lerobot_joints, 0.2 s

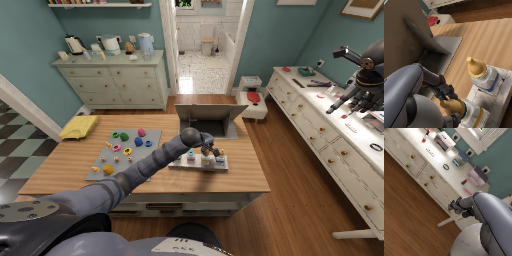R joints 103 56 -92 83 59 -100 85, 604 -453 405, 0 0 -100, 43 -90 0, 96, tips 15 -12 123, 21 106 124, 4 106 125, -13 107 122, -28 104 102. L joints 27 16 -44 111 18 -83 26, 491 17 146, -1 -1 -100, -90 44 0, 17, tips 16 -29 125, 25 -61 126, 7 -62 125, -10 -43 56, -22 -42 51. Torso joints 846. Base. Camera 128 16 706, 66 14 -74, 20 -98 0
{"right_j1.pos": 103.4, "right_j2.pos": 55.7, "right_j3.pos": -91.6, "right_j4.pos": 82.7, "right_j5.pos": 58.6, "right_j6.pos": -99.8, "right_j7.pos": 85.3, "right_grip.pos": 100, "right_thumb_x.pos": 15.0, "right_thumb_y.pos": -12.0, "right_thumb_z.pos": 123.1, "right_index_x.pos": 21.1, "right_index_y.pos": 105.7, "right_index_z.pos": 124.2, "right_middle_x.pos": 4.0, "right_middle_y.pos": 106.2, "right_middle_z.pos": 125.3, "right_ring_x.pos": -12.5, "right_ring_y.pos": 106.7, "right_ring_z.pos": 121.6, "right_little_x.pos": -28.2, "right_little_y.pos": 104.4, "right_little_z.pos": 102.2, "left_j1.pos": 27.4, "left_j2.pos": 16.4, "left_j3.pos": -44.4, "left_j4.pos": 110.8, "left_j5.pos": 18.2, "left_j6.pos": -82.9, "left_j7.pos": 25.5, "left_grip.pos": 18, "left_thumb_x.pos": 15.6, "left_thumb_y.pos": -29.3, "left_thumb_z.pos": 124.7, "left_index_x.pos": 24.5, "left_index_y.pos": -61.4, "left_index_z.pos": 126.1, "left_middle_x.pos": 6.6, "left_middle_y.pos": -62.2, "left_middle_z.pos": 124.9, "left_ring_x.pos": -10.3, "left_ring_y.pos": -42.8, "left_ring_z.pos": 56.2, "left_little_x.pos": -21.8, "left_little_y.pos": -41.7, "left_little_z.pos": 50.8, "t1.pos": 845.6, "forward.pos": 0.0, "left.pos": 0.0, "turn_left.pos": 0.0}

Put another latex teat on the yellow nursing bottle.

{"right_j1.pos": 103.4, "right_j2.pos": 55.7, "right_j3.pos": -91.6, "right_j4.pos": 82.8, "right_j5.pos": 58.6, "right_j6.pos": -99.8, "right_j7.pos": 85.3, "right_grip.pos": 100, "right_thumb_x.pos": 14.9, "right_thumb_y.pos": -11.9, "right_thumb_z.pos": 123.1, "right_index_x.pos": 21.1, "right_index_y.pos": 105.6, "right_index_z.pos": 124.3, "right_middle_x.pos": 3.9, "right_middle_y.pos": 106.2, "right_middle_z.pos": 125.3, "right_ring_x.pos": -12.6, "right_ring_y.pos": 106.7, "right_ring_z.pos": 121.6, "right_little_x.pos": -28.2, "right_little_y.pos": 104.3, "right_little_z.pos": 102.2, "left_j1.pos": 26.9, "left_j2.pos": 16.5, "left_j3.pos": -44.6, "left_j4.pos": 110.2, "left_j5.pos": 17.8, "left_j6.pos": -81.9, "left_j7.pos": 25.4, "left_grip.pos": 2, "left_thumb_x.pos": 18.0, "left_thumb_y.pos": -40.2, "left_thumb_z.pos": 121.8, "left_index_x.pos": 22.7, "left_index_y.pos": -52.9, "left_index_z.pos": 123.7, "left_middle_x.pos": 6.5, "left_middle_y.pos": -58.8, "left_middle_z.pos": 123.8, "left_ring_x.pos": -10.4, "left_ring_y.pos": -43.1, "left_ring_z.pos": 56.1, "left_little_x.pos": -21.3, "left_little_y.pos": -41.5, "left_little_z.pos": 51.2, "t1.pos": 845.6, "forward.pos": 0.0, "left.pos": 0.1, "turn_left.pos": 0.0}
